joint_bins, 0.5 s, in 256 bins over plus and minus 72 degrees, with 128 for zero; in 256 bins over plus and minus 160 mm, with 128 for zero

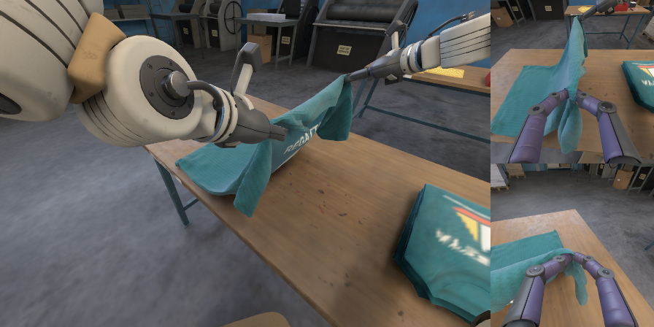R joints 110 69 -76 89 -61 -4 -171, 582 -453 320, 85 16 -51, 19 -98 0, 0, tips 0 -8 147, 0 8 149. L joints 124 2 -83 109 -58 -21 -118, 384 -139 318, 53 -67 -51, -79 -62 0, 0, tips 0 5 147, 0 -9 148. Torso joints 421. Base. Head -14 42. Camera 110 -23 496, 72 -18 -67, -24 -97 0

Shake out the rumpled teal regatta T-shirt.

128 128 128 128 128 128 128 0 128 128 128 128 128 128 128 128 128 128 128 128 128 0 128 128 128 128 128 128 128 128 128 128 128 128
